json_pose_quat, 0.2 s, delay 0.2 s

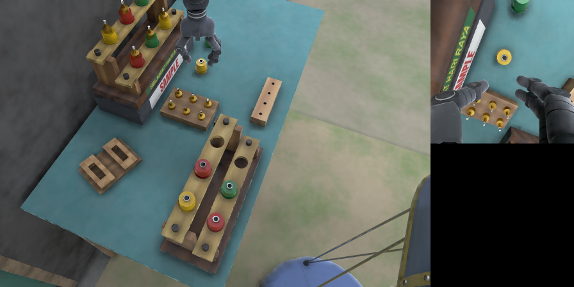R 820 -495 125, -2 0 -100, -89 -45 2, 56, tips 0 -40 176, 15 38 178, -15 38 178. Base. Camera 425 231 944, 20 -46 -86, -90 -43 2
{"arm": {"position": [0.820, -0.495, 0.125], "rotation": [0.008, 0.851, -0.525, -0.009], "gripper": 0.056, "thumb": [0.000, -0.040, 0.176], "index": [0.015, 0.038, 0.178], "middle": [-0.015, 0.038, 0.178]}, "base": [0.000, 0.000, 0.000]}

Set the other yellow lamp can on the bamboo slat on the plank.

{"arm": {"position": [0.843, -0.548, 0.097], "rotation": [0.005, 0.824, -0.567, -0.005], "middle": [-0.015, 0.039, 0.178]}}
